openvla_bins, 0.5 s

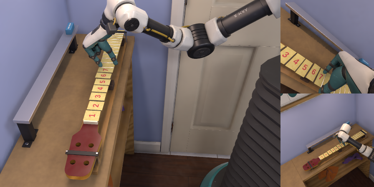R -136 -101 942, 12 75 65, -99 4 14, 35, tips 9 -5 124, 18 45 124, 6 45 63, -10 43 56, -21 42 51. Base. Camera 617, 0 -75 -66

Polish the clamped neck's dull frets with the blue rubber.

129 122 123 128 128 128 96 128 128 128 128 128 128 128 128 128 128 128 128 128 128 128 128 128 128
